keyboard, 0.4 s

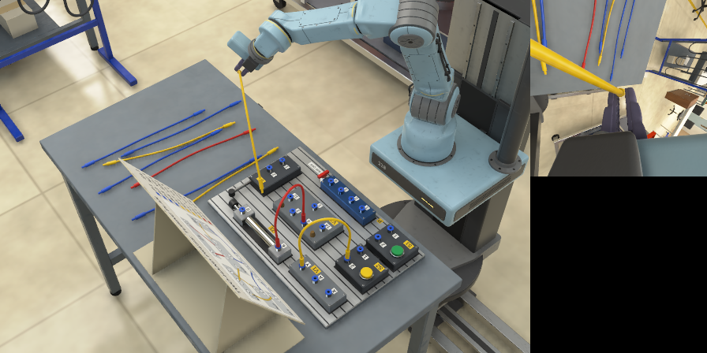R -119 1133 1405, -53 81 27, -73 -59 34, 9. Base. Camera 1398, -4 74 67, 100 5 0

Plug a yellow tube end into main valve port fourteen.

> d21 r3 s24 k6 q6 j11 x9
